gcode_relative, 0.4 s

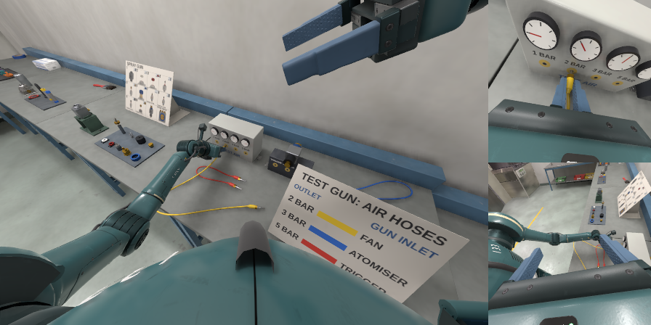R 342 -46 521, 11 88 -45, 99 -11 3, 110. L 672 138 59, 69 -40 -60, -45 -89 8, 13. Base. Head 3 47. Camera 106 4 573, 68 3 -73, 5 -100 0

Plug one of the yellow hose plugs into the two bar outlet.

T2 G91 G1 X3.9 Y1.5 Z2.8 A0.0 B0.0 C0.0 S0.3
M100 (base) 0.3 -0.1 -0.1
